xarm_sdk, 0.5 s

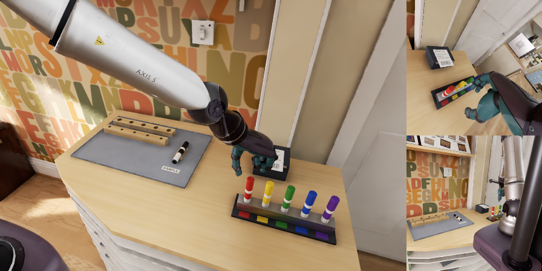R 455 -375 232, 0 -3 -100, 57 -82 3, 45, tips 15 16 124, 24 76 125, 6 77 125, -10 41 65, -21 39 58. Base. Camera 18 -400 643, 76 26 -59, 32 -95 0
arm.set_servo_cartesian([455.0, -374.8, 232.2, 178.5, 1.0, 34.9])
arm.set_gripper_position(401)
arm.move_thumb(14.7, 16.4, 124.2)
arm.move_index(24.2, 76.4, 125.1)
arm.move_middle(6.3, 76.8, 125.3)
arm.move_ring(-10.2, 40.6, 64.6)
arm.move_little(-21.3, 39.3, 58.4)
base.move(0.0, 0.0, 0.0)

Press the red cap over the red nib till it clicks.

arm.set_servo_cartesian([442.9, -375.7, 239.7, 178.8, 1.0, 35.0])
arm.set_gripper_position(399)
arm.move_thumb(14.8, 16.5, 124.2)
arm.move_index(24.2, 76.3, 125.1)
arm.move_middle(6.3, 77.6, 125.2)
arm.move_ring(-10.2, 40.7, 66.0)
arm.move_little(-21.4, 39.7, 59.1)
base.move(0.0, -0.2, 0.0)
